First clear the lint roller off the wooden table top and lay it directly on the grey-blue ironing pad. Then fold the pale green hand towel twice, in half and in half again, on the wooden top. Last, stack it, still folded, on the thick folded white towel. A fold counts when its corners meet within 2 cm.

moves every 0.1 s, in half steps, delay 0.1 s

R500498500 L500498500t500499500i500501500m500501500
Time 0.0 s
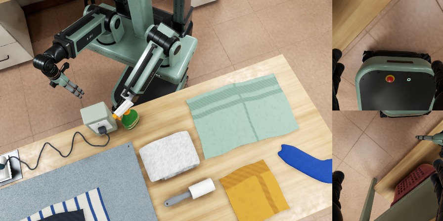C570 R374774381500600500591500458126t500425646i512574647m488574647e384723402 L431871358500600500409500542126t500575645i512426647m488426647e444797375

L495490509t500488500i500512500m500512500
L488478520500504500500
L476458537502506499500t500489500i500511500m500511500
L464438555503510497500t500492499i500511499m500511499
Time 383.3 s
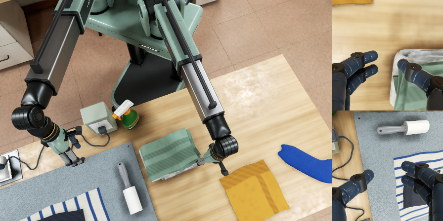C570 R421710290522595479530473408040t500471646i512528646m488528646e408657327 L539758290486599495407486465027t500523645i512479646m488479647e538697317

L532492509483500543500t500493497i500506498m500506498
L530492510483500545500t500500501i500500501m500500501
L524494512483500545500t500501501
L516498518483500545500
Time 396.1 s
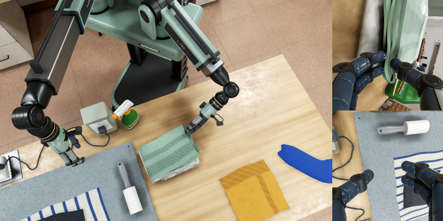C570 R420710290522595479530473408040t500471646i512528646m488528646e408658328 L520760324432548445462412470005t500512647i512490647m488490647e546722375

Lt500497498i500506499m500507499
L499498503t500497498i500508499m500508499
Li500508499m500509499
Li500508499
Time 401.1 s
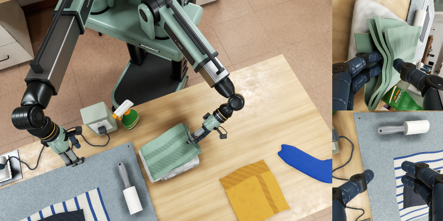C570 R420710290522595479530473408040t500471646i512528646m488528646e408658328 L522756311432554452456416468014t500516646i512485647m488485647e549716360

L504506505t500494500i500505500m500506500
L504504505t500494500i500506500m500506500
L501504504t500493499i500506499m500507499
Lt500498499i500507499m500508499
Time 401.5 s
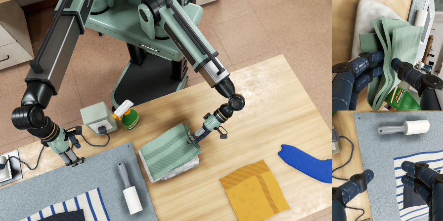C570 R421710290522595479530473408040t500471646i512528646m488528646e408658328 L523757311431554452456416468007t500513647i512488647m488488648e550718360

L500500504i500508499m500505498
L498498507
L496498512i500508499
L496498517t500495498m500504498
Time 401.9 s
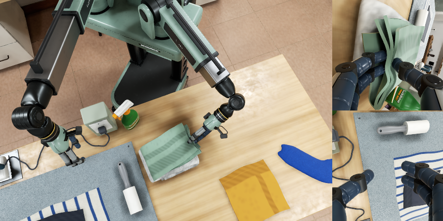C570 R420710290522595479530473408040t500471646i512528646m488528646e408658328 L523757312431554452456416468007t500515647i512491648m488490648e550718361

L494498517t500491497i500506497m500507498
L494496517t500487495i500508495m500510496
L495498515t500485494i500510495m500512496
L496498512
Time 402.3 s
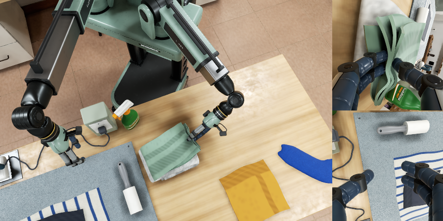C570 R420710290522595479530473408040t500471646i512528646m488528646e408658328 L523757315432554451456416468005t500514647i512493648m488490648e549718363

Lm500511495
hold
hold
L500498504
L500498506
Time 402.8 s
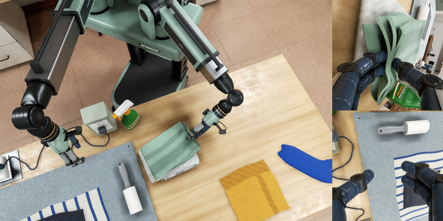C570 R420710290522595479530473408040t500471646i512528646m488528646e408658328 L522757316432554451456416468005t500514647i512493648m488491648e549718365

L500498511
L499498513
L500498515
L499500513
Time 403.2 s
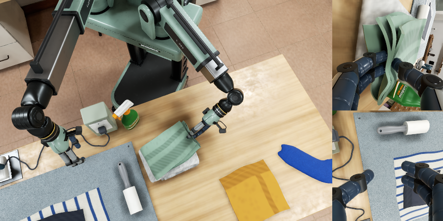C570 R420710290522595479530473408040t500471646i512528646m488528646e408658328 L522757317432554451456416468005t500514647i512493648m488491648e549718366

L499500509
hold
hold
hold
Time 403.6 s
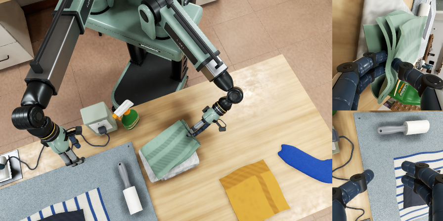C570 R420710290522595479530473408040t500471646i512528646m488528646e408658328 L522758319432554451456416468005t500514647i512493648m488491648e548718367

L498496501499500498500t500489495i500507496m500508496
L496492500t500501498i500495499m500496499
L495490498t500514499i500481499m500483499
L494490496t500518499i500478499m500479499
L495490498t500518499i500479499m500480499
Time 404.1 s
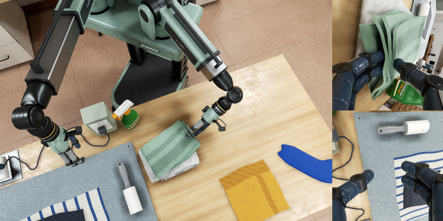C570 R420710290522595479530473408040t500471646i512528646m488528646e408658328 L522757319432555451455416469019t500520646i512484647m488483647e548717367

L498492501t500509500i500489500m500489500
L504492505t500503500m500496500
L510492509
L520492512497498503500
